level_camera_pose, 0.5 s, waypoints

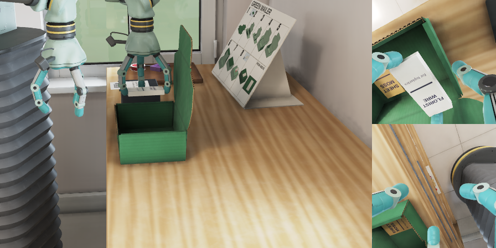R -259 404 1230, 0 100 0, -69 0 72, 74, tips 0 -45 147, 39 23 146, -39 22 147. L -114 448 1518, -1 100 0, -20 0 98, 86, tips 0 36 153, 50 -23 147, -56 -27 148. Base. Camera 1355, 0 34 94, 100 0 0
R435601557500600500431500572074t500500500i500500500m500500500 L472612629499600500480500598086t500500500i500500500m500500500 B500500500

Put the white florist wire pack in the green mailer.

Rm499500500 L476615602500600499486501599071t500501500i491502500m510502501
